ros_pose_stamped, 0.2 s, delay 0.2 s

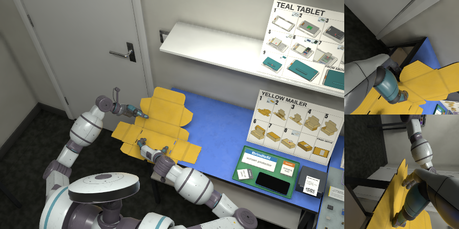R 672 58 819, 83 6 -55, -4 100 6, 105, tips 18 -5 153, 28 121 155, 6 121 155. L 821 161 850, -6 -99 -16, -52 -10 84, 45, tips 21 -25 153, 30 -91 154, 5 -90 154. Base. Camera -277 -493 2487, 56 25 -79, 34 -94 -6
right_pose: {position: {x: 0.6718, y: 0.0583, z: 0.8186}, orientation: {x: -0.001, y: 0.881, z: 0.036, w: 0.472}}
right_gripper: {position: 0.1051}
right_thumb: {thumb_x: 0.0185, thumb_y: -0.0048, thumb_z: 0.1532}
right_index: {index_x: 0.0284, index_y: 0.1207, index_z: 0.1546}
right_middle: {middle_x: 0.0057, middle_y: 0.1207, middle_z: 0.1545}
left_pose: {position: {x: 0.8210, y: 0.1611, z: 0.8500}, orientation: {x: 0.726, y: -0.225, z: 0.157, w: 0.630}}
left_gripper: {position: 0.0451}
left_thumb: {thumb_x: 0.0208, thumb_y: -0.0250, thumb_z: 0.1532}
left_index: {index_x: 0.0301, index_y: -0.0905, index_z: 0.1544}
left_middle: {middle_x: 0.0055, middle_y: -0.0905, middle_z: 0.1543}
base: {forward: 0.0000, left: 0.0000, turn_left: 0.000}

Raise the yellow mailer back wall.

right_pose: {position: {x: 0.6726, y: 0.0578, z: 0.8109}, orientation: {x: -0.001, y: 0.882, z: 0.036, w: 0.469}}
right_gripper: {position: 0.1049}
right_thumb: {thumb_x: 0.0240, thumb_y: -0.0050, thumb_z: 0.1530}
right_index: {index_x: 0.0314, index_y: 0.1206, index_z: 0.1546}
right_middle: {middle_x: 0.0057, middle_y: 0.1204, middle_z: 0.1545}
left_pose: {position: {x: 0.8187, y: 0.1602, z: 0.8567}, orientation: {x: 0.711, y: -0.238, z: 0.154, w: 0.643}}
left_gripper: {position: 0.0597}
left_thumb: {thumb_x: 0.0214, thumb_y: -0.0163, thumb_z: 0.1532}
left_index: {index_x: 0.0302, index_y: -0.0994, index_z: 0.1544}
left_middle: {middle_x: 0.0055, middle_y: -0.0998, middle_z: 0.1543}
